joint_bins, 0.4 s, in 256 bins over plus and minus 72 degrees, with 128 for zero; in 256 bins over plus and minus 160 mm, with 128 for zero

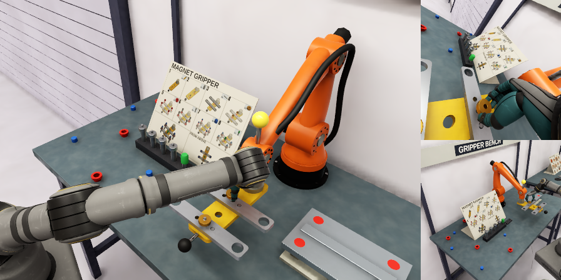R joints -126 -56 -119 57 -10 74 -67, 568 -124 180, -3 5 -100, 58 81 3, 20, tips 13 21 104, 18 55 106, 4 52 104. Torso joints 553. Base. Camera 204 -597 782, 42 68 -60, 86 -52 1

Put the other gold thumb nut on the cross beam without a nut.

128 127 128 129 128 127 128 16 128 128 128 128 128 128 129 129 128 128 128 128 128
